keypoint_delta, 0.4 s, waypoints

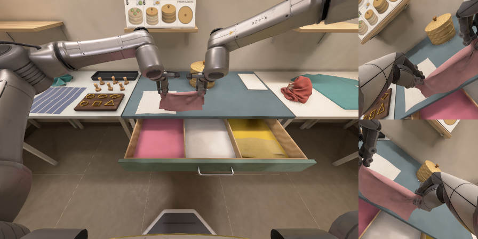R 105 349 524, 0 100 10, 0 -10 100, 0, tips 18 47 133, 25 61 136, 6 60 134, -11 55 131. L -75 343 524, 0 99 10, 0 10 -99, 0, tips 18 -48 135, 28 -57 136, 6 -57 136, -11 -51 131. Base. Head 0 46. Camera 1304, 0 72 69, 100 0 0

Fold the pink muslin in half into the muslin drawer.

R449509463500500508500499508t503526487i496480491m500494497r500500500 L449508465498501507498500507t504467484i492520491m500511495r500500500 B500500500
